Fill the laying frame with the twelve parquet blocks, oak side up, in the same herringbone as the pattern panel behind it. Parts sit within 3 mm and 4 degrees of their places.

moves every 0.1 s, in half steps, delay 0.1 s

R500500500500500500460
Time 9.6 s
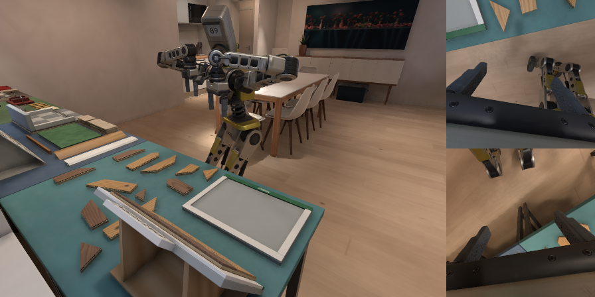C526 R452571563500600500547500412110e407531617 L489573483500600500453500588110e560530490

R487510515500502500460e491494523
R470528539500506500463e478494554
R451544563500514500500e466510582
R438556580500522500500e461532601
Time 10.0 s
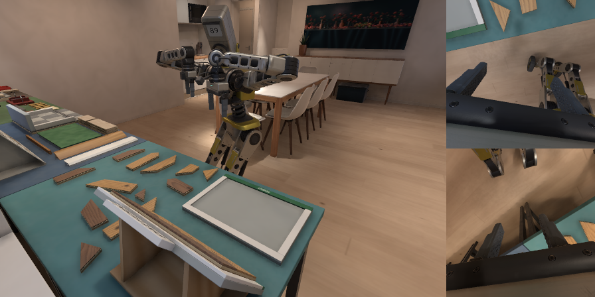C526 R448574568500600500544500410061e405530622 L489573483500600500453500588110e560530490

R433560589500526500500e465542615
R434558592500528500500e476542620
R440558595500530500500
R444562601502530501500
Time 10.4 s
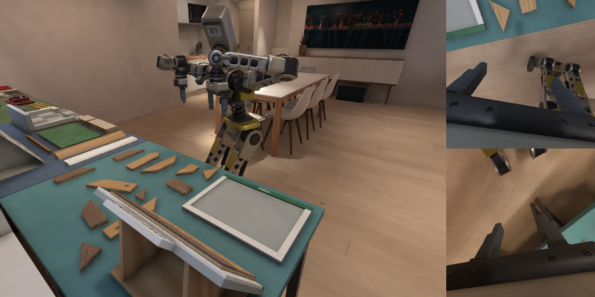C526 R434587587500600499526499403061e398538646 L489573483500600500453500588110e560530490

R451562607502528501500
R458558611502528501500
R459558609500528500500
R454560601500528500500
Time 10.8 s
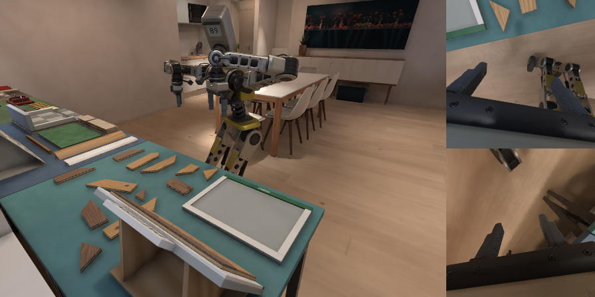C526 R424600610500600500505500400061e401549675 L489573483500600500453500588110e560530490

R457560594502528501500
R462558589502524501500
R471550579502516501500
R479538565
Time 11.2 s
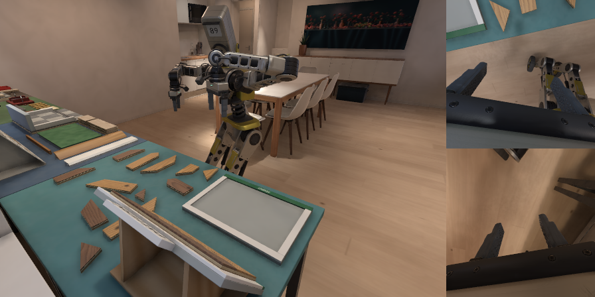C526 R416613630500600500486500401061e417555700 L489573483500600500453500588110e560530490

R486522542
R493510517
R499502504
hold
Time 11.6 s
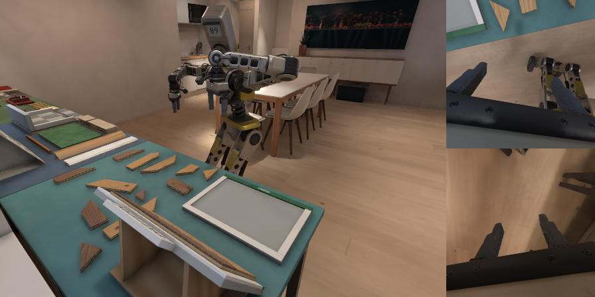C526 R413617637500600500485500401061e426556708 L489573483500600500453500588110e560530490

hold
B500500502
B498500508
B496500517
B494500526
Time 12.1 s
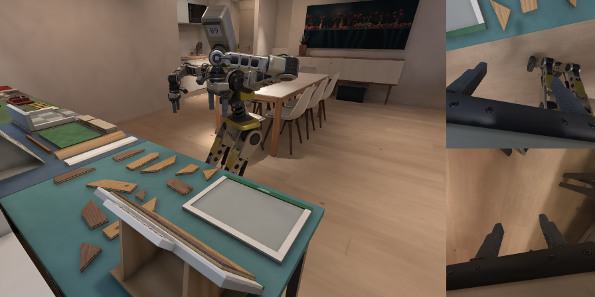C526 R413617636500600500486500401061e425556707 L490573483500600500452500588110e561530491

R501500498 L502500501 B493500534
B492500542
B490499549
L502500499 B488499556
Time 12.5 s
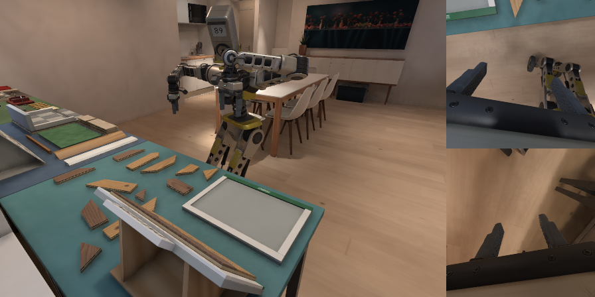C526 R413617628500600500496500400061e418556700 L505573483500600500444500583110e574530498

R500500500 B487499562
B486499568
B485499573
B484499577
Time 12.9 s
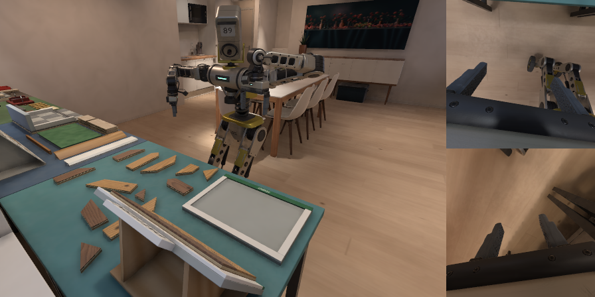C526 R415617614500600500514500401061e407556685 L531573487500600500430500571110e597531515

B483499580
B482499582
B482499584
L501500502 B483499584
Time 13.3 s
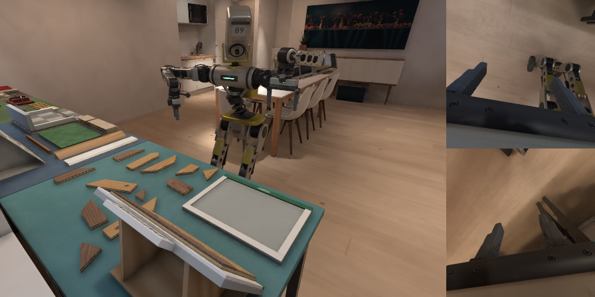C526 R421617596500600500536500407061e397556663 L564573500500600500415500553110e622531542

B483498584
B483498583
R500500500 B483499581
B484499577
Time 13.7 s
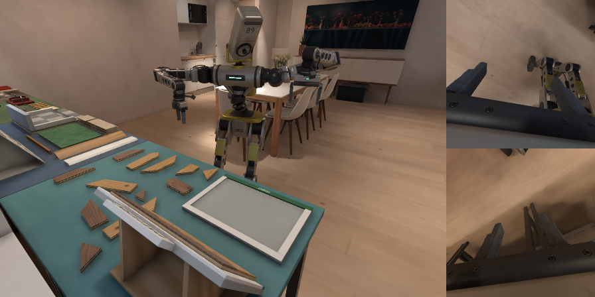C526 R432617579500600500558500419061e392556638 L594573522500600500405500530110e640531577

B484499573
B485499569
B487499564
L501500498 B488499558
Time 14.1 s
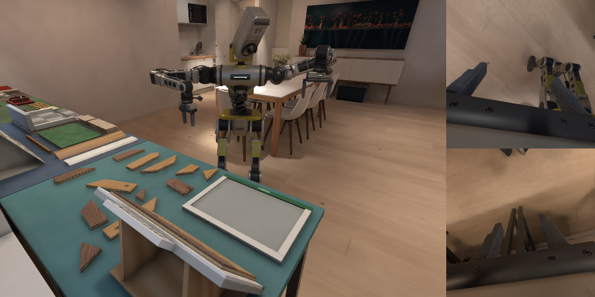C526 R445617567500600500575500434061e393556616 L616573547500600500400500509110e648531611

L499500498 B490500551
B491500544
B493500536
R498500501 B494500528
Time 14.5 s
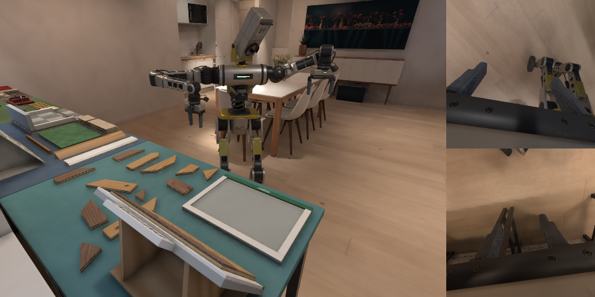C526 R456617560500600500584500446061e397556600 L628573567500600500400500493110e650531635

L499500498 B496500519
B497500511
B501500504
B508500501
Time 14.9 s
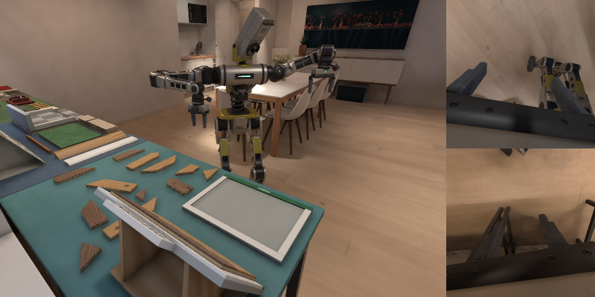C526 R460617558500600500587500451061e399556595 L631573575500600500401500487110e649530644

B518500501
B529500504
B538500505
B547500506
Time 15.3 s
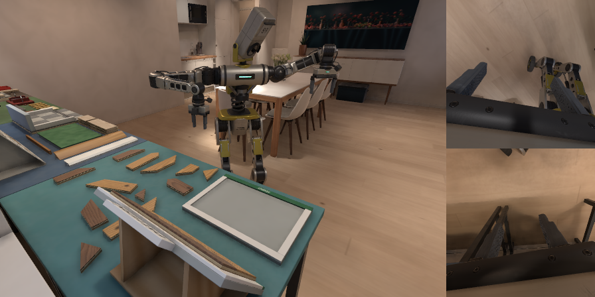C526 R462617551500600500588500452061e400556587 L633573569500600500401500486110e650530638

B554500507
B560501508
B564501509
B567501509
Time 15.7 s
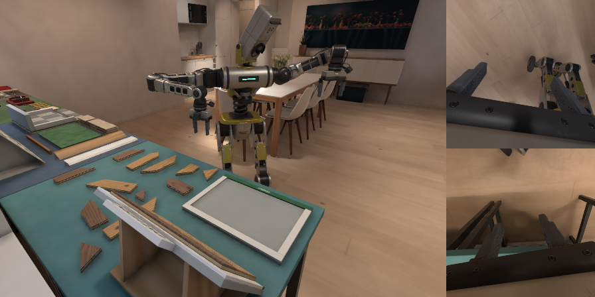C526 R467617528500600500589500454061e404556563 L637573549500600500401500484110e653530619

B569500509
B570500509
B568500509
L500500500 B565501509
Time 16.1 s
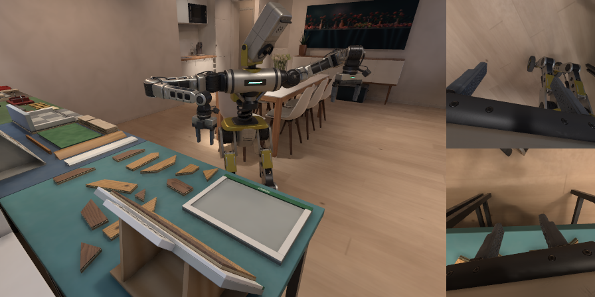C526 R474617497500600500590500456061e410556530 L644573523500600500402500481110e658530593

B561501508
B555501507
B548500506
B539500505
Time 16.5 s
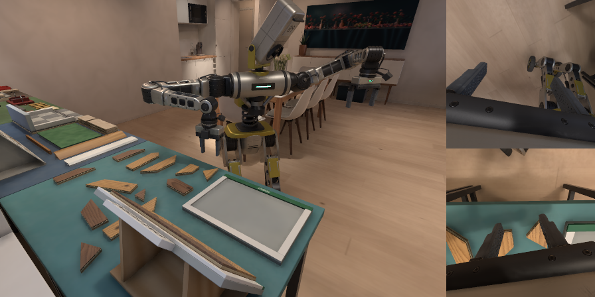C526 R481617470500600500591500458061e417556502 L650573500500600500402500479110e663530570

B530500504
B521500503
B511500502
hold
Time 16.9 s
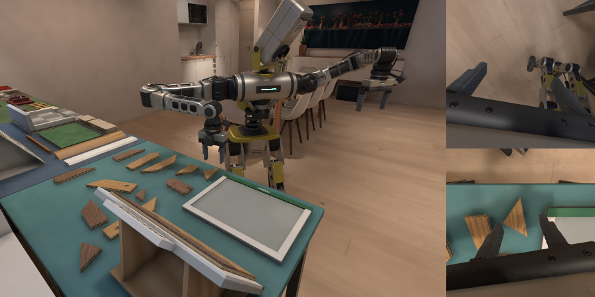C526 R485617456500600500591500459061e420556487 L654573488500600500402500478110e666530558

hold
hold
hold
R496504499
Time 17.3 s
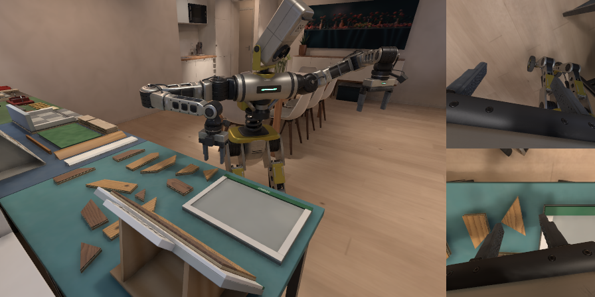C526 R485617455500600500591500460061e420556486 L654573488500600500403500478110e666530558

R482524499500504500500
R468544497500506500500
R466552496500506500500
R476548497500504500500
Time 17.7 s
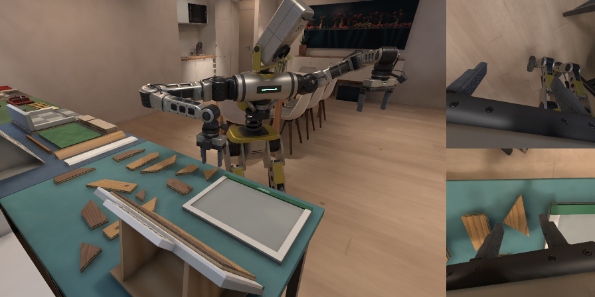C526 R482622455500600500591500458061e419556489 L654573488500600500403500478110e666530558

R490538499
R498526499500502500500
R502514501
hold
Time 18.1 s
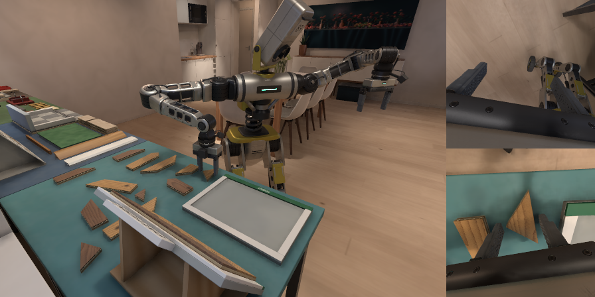C526 R479630455500600500590500456061e419557490 L654573488500600500403500478110e666530558

R500500500
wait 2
R498496501
R496494501
hold
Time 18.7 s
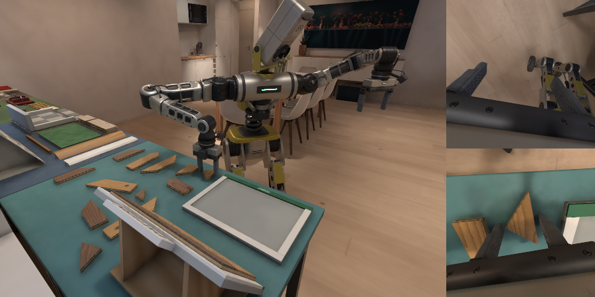C526 R479630455500600500589500455061e419557490 L654573488500600500403500478110e666530558

hold
hold
R500500500500500500482
hold
hold
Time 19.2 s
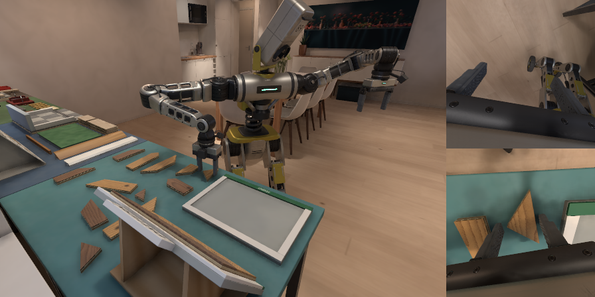C526 R478630455500600500589500455061e419557491 L654573488500600500403500478110e666530558

hold
R500488500
R502466499
R518446487500508500500
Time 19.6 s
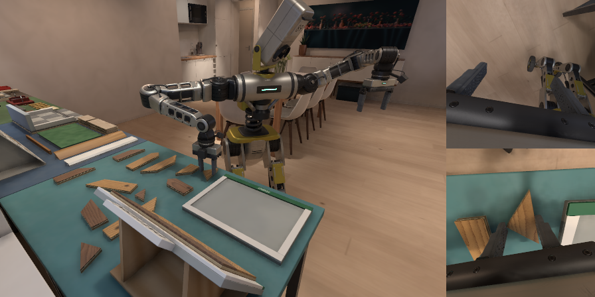C526 R478629455500600500589500455048e419557491 L654573488500600500403500478110e666530558

R542432468500526500500
R562444451500548500500
R572474446500568500500
R576496445500578500500e554504405
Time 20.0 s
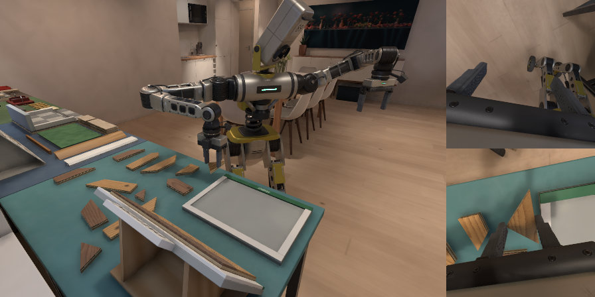C526 R486617449500600500580500439048e422557482 L654573488500600500403500478110e666530558

R577504443501582498500e560500413
R575502440498582499500e564506423
R575502440498584499500e568510430
R575500440498584499500e572506435
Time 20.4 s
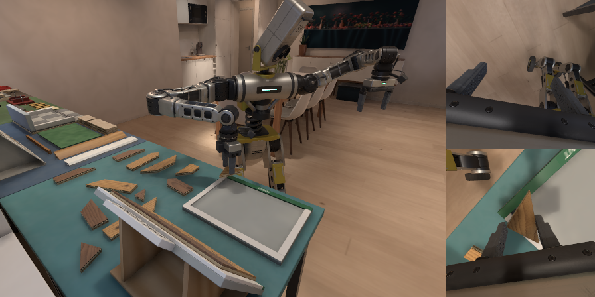C526 R502616436500600501533501406048e435558463 L654573488500600500403500478110e666530558

R575498442498582499500e570500443
R575496442498582499500e575506449
R577498443500582500500e575506455
R579502443501582498500
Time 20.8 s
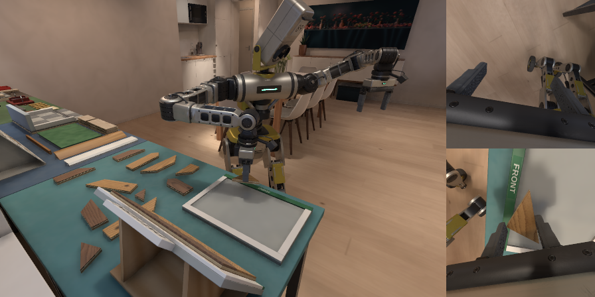C526 R518616424500600500473500404048e451559450 L654573488500600500403500478110e666531558

R579504441498582499500
R577504441498584499500
R574504444498584499500
R572504446498578499500
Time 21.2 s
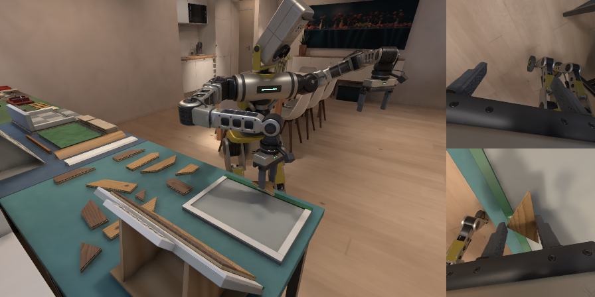C526 R535617412500600501422500437048e469560442 L654573488500600500403500478110e666530558

R575502442498570499500
R568506444498552499500
R552518455498528499500
R530522469
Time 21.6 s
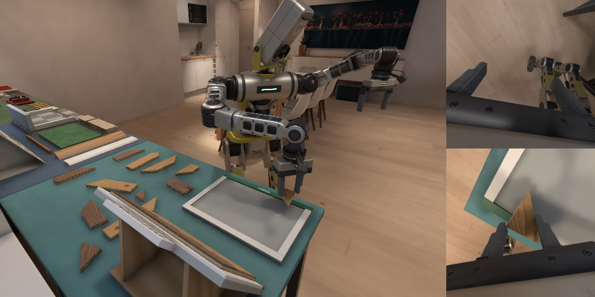C526 R550617400500600501402500482048e490561439 L654573488500600500403500478110e666530558

R511512484
R502502494
hold
R500500500500500500500
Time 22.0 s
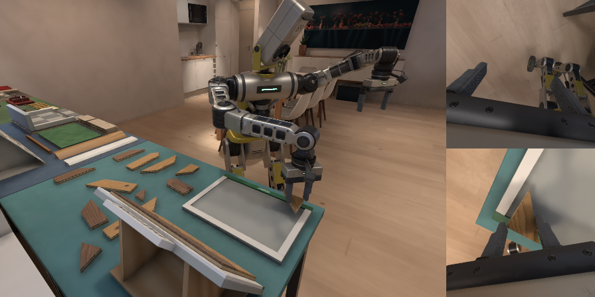C526 R554620396500600500401500486048e496562440 L654573488500600500403500478110e666530558

R500510500
R498526499
R501532498
R503526497
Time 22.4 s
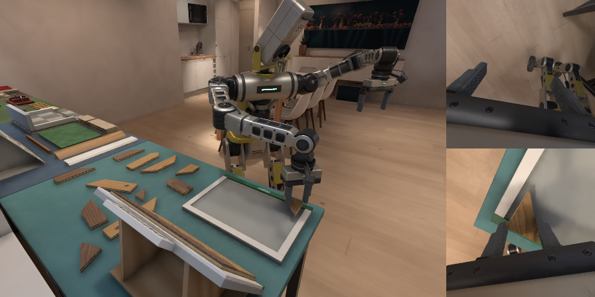C526 R554624396500600500401500486048e497563440 L654573488500600500403500478110e666530558

R507516496
R510508495
R510502495
R507500498
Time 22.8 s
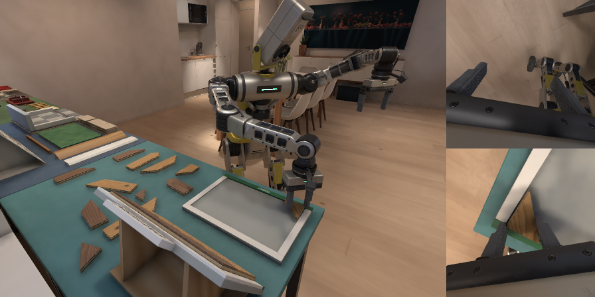C526 R556627395500600500401500486048e499565440 L654573488500600500403500478110e666530558

hold
hold
R501500502500500500514
R501500502500500500513
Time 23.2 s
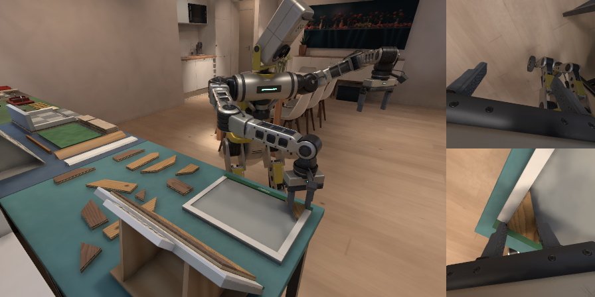C526 R556627395500600500401500486049e500565440 L654573488500600500403500478110e666530558

R500500500
hold
R493482502
R483452508
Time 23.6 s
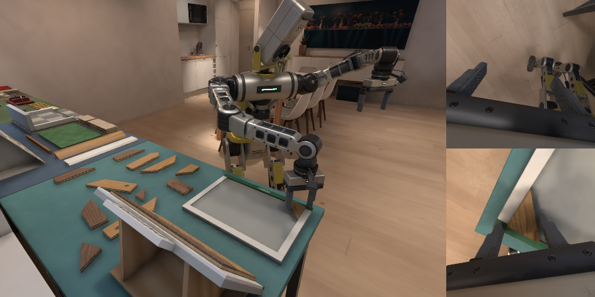C526 R556627395500600500401500486061e501565440 L654573488500600500403500478110e666530558

R459444521500504500500
R425466545502510501500
R398486558502516501500
R382496564502520501500
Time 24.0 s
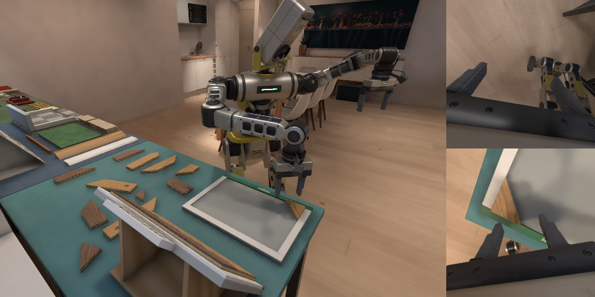C526 R545618401500600499400500491061e487561439 L654573488500600500403500478110e666530558

R379500565502524501500
R383500567502526499500
R387498570502524499500
R388498572502524501500
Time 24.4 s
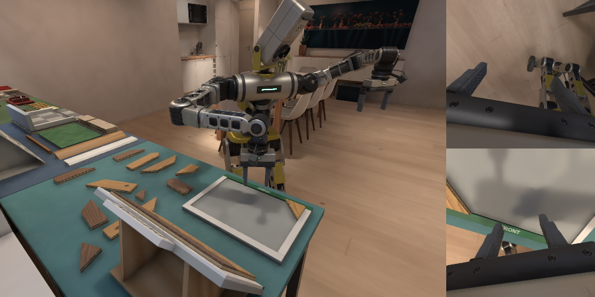C526 R520617415501600499400501508061e458561446 L654573488500600500403500478110e666530558

R385498573502526501500
R384498571502526501500
R383498568502524501500
R386498571502524501500
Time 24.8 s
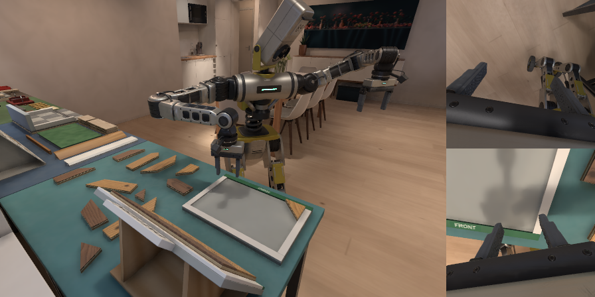C526 R496616430501600499403501526061e435560463 L654573488500600500403500478110e666530558

R387500576502526501500
R385500575502526501500
R381498574502524501500
R381498574502524501500e468478655
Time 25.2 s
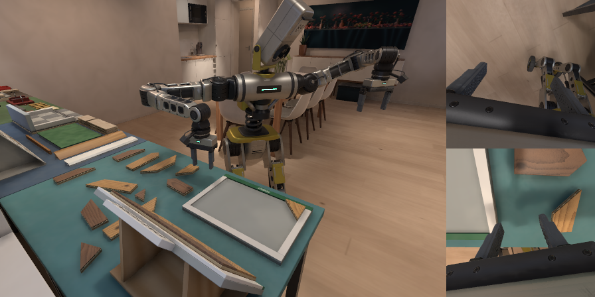C526 R472616446501600499410501543061e419555490 L654573488500600500403500478110e666530558

R383500575502524501500e487486654
R386502571502524501500e505484643
R389504568501522502500e517480630
R393506563501518502500e524484607
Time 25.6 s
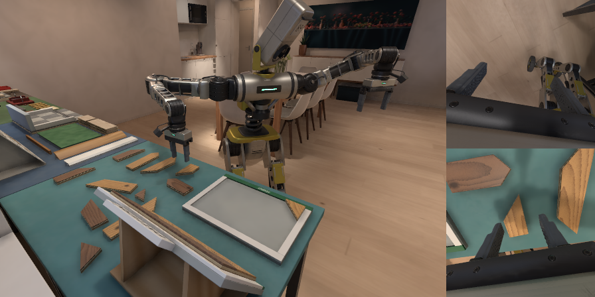C526 R447616461501600500419501558061e416551523 L654573488500600500403500478110e666530558

R406506554500512500500e526488584
R423506543500506500500e522490562
R446502530
R471498513
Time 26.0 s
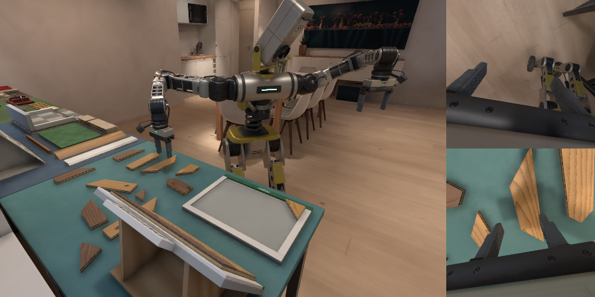C526 R429617472501600500423501564061e421548542 L654573488500600500403500478110e666531558

hold
hold
R500500500
R500510500
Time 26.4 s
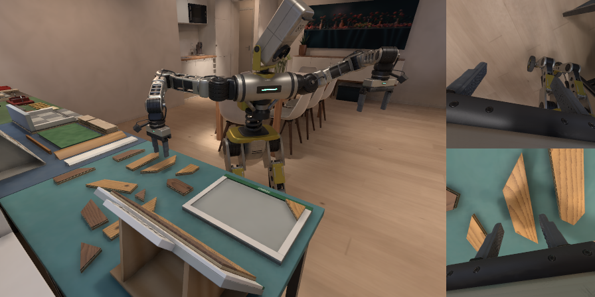C526 R426617473500600500423500564061e422548544 L654573488500600500403500478110e666530558

R499532498
R499548498
R501550498
R501544498
